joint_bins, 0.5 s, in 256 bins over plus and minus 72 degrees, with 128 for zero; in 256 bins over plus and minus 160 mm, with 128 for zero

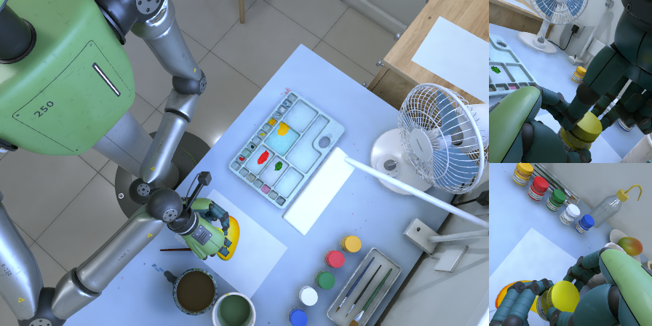R joints 47 28 -77 119 16 -94 79, 445 -37 123, 0 -1 -100, 100 -1 0, 35, tips 26 22 124, 23 73 126, 5 70 125, -10 43 56, -22 42 51. L joints 9 6 -69 97 -63 -90 158, 440 -32 92, 86 -30 -40, -36 -93 -7, 38, tips 20 -19 124, 23 -72 125, 6 -71 124, -10 -43 56, -22 -42 51. Camera 532 -7 1066, -16 18 -97, 77 64 -1

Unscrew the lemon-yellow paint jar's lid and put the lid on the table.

140 146 122 126 161 183 65 55 123 128 127 128 128 128 128 129 128 128 128 128 128 128 128 135 151 123 144 143 159 125 61 126 127 128 128 128 128 129 127 128 128 128 128 128 128 128
